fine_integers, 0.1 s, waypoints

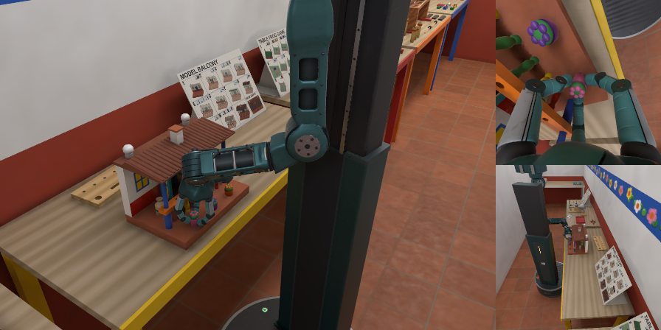R 170 -248 54, 3 -17 -99, 74 67 -9, 23, tips 0 -19 152, 18 10 152, -16 9 153. Base. Camera 692 485 774, -60 -60 -53, -71 71 0
16955,-24767,5405,12214,27791,-2166,2259,0,-1929,15249,1810,1045,15208,-1611,930,15256,0,0,0

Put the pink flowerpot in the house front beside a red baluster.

16879,-24805,5054,12152,27766,-2131,800,0,-1308,15017,886,431,14712,-804,426,14855,0,1,0
